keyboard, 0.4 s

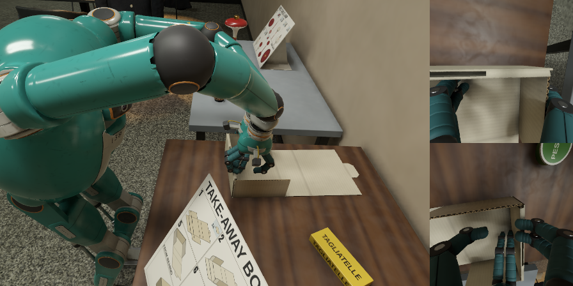R 115 561 571, -9 99 8, -100 -9 1, 40, tips 0 -29 129, 12 28 130, -12 29 131. L 99 604 702, -23 96 14, -2 -15 99, 121, tips 0 70 145, 12 -71 146, -12 -65 148. Base. Camera 637, 3 63 78, 100 -5 0

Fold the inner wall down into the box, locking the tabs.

R> a3 f1 z2 index 0 1 0 L> d1 f3 w4 x13 index 0 2 1 middle 0 -2 0
